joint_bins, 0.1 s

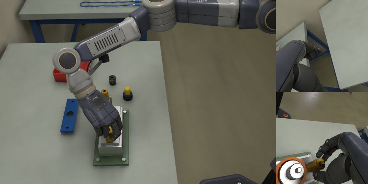R joints 20 81 -91 41 120 -94 -109, 543 -127 118, 0 1 -100, -62 78 0, 24, tips 15 27 125, 24 66 125, 6 66 125, -10 41 66, -21 39 59. L joints 69 61 -48 123 59 -107 26, 413 302 276, 0 0 -100, -100 0 0, 96, tips 15 12 123, 21 -106 124, 4 -106 125, -13 -107 122, -28 -104 102. Torso joints 612. Base. Camera 540 358 760, -12 -69 -71, -98 18 -1

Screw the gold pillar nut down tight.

119 129 127 117 124 117 110 40 128 126 128 128 128 128 128 128 128 128 128 128 128 128 128 128 128 128 128 128 128 128 255 128 128 128 128 128 128 128 128 128 128 128 128 128 128 128 128 128 128 128
